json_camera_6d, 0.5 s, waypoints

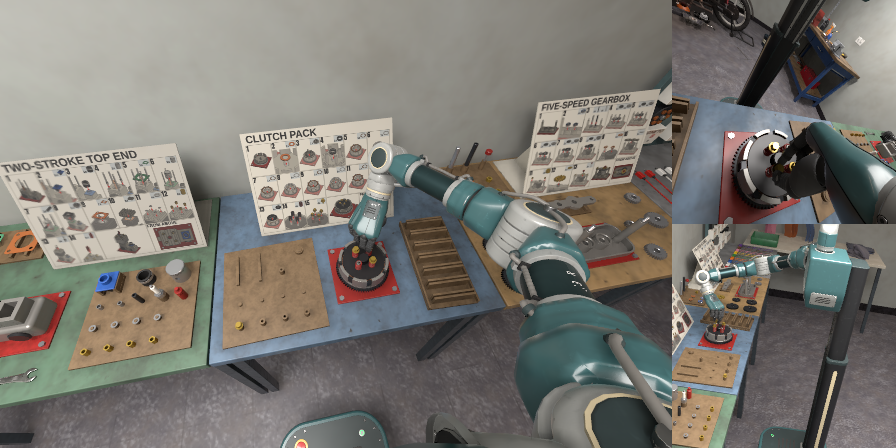R 88 54 738, 0 60 80, -42 72 -55, 1, tips 15 35 124, 16 57 126, 6 44 65, -10 42 58, -22 41 53. Base. Head -11 53. Camera 1527, 0 -60 -80
{"arm": {"position": [0.088, 0.054, 0.738], "rotation": [0.909, 0.334, -0.252, -0.418, 0.725, -0.548], "gripper": 0.001, "thumb": [0.015, 0.035, 0.124], "index": [0.016, 0.057, 0.126], "middle": [0.006, 0.044, 0.065], "ring": [-0.010, 0.042, 0.058], "little": [-0.022, 0.041, 0.053]}, "base": [0.000, 0.000, 0.000], "head": [-0.192, 0.924]}

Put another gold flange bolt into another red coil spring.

{"arm": {"position": [0.088, 0.054, 0.739], "rotation": [0.112, 0.796, -0.595, -0.994, 0.092, -0.064], "gripper": 0.000, "thumb": [0.016, 0.042, 0.123], "index": [0.017, 0.051, 0.124], "middle": [0.006, 0.044, 0.066], "ring": [-0.010, 0.041, 0.058], "little": [-0.021, 0.041, 0.053]}, "base": [0.000, 0.000, 0.000], "head": [-0.193, 0.924]}
